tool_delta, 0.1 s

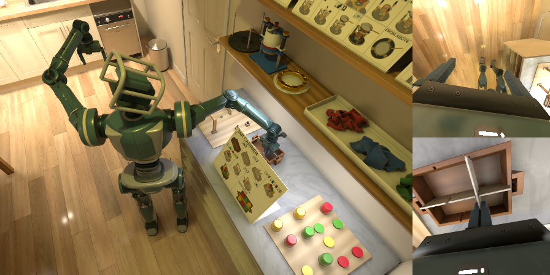R 380 1224 847, 0 100 0, 55 0 -83, 2. L -630 857 1217, 0 100 0, 99 0 13, 110. Base. Camera 1274, 1 79 62, 100 -1 0

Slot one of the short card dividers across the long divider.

R500501505500500500498 B500500500
